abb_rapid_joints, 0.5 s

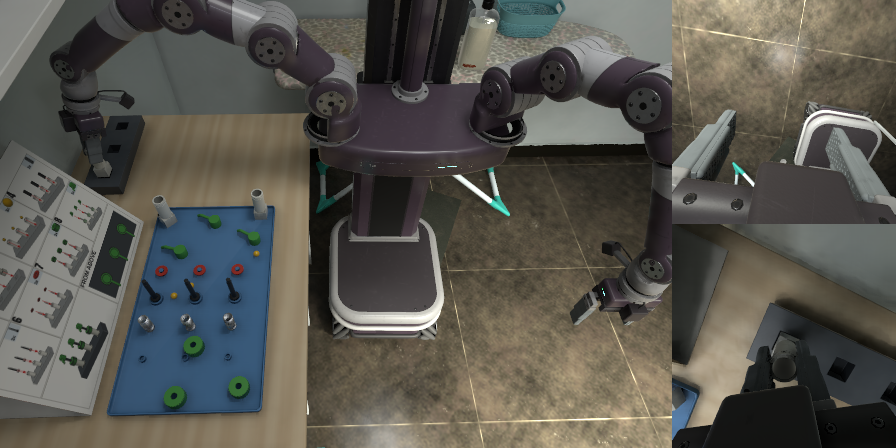R joints 89 43 10 70 13 45 -45, 114 -744 899, 16 -21 -97, -79 -61 0, 25. L joints 26 44 15 91 1 29 -27, 450 371 778, 0 0 -100, 0 -100 0, 94. Torso joints 631. Base. Camera 839 -182 1633, -59 0 -81, -1 100 1
T_ROB_R: MoveAbsJ [88.7,43.3,9.9,69.8,13.2,45.1,-45.0], vmax, fine, tool0;
T_ROB_R: g_MoveTo 25.2;
T_ROB_L: MoveAbsJ [26.1,44.3,15.2,91.0,0.8,29.5,-26.7], vmax, fine, tool0;
T_ROB_L: g_MoveTo 94.0;
Set_torso [631.4];
Set_base [0.0,0.0,0.0];

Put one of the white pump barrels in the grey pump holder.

T_ROB_R: MoveAbsJ [88.8,44.5,11.3,70.1,14.5,42.2,-46.4], vmax, fine, tool0;
T_ROB_R: g_MoveTo 19.2;
Set_base [-0.1,-0.2,0.0];
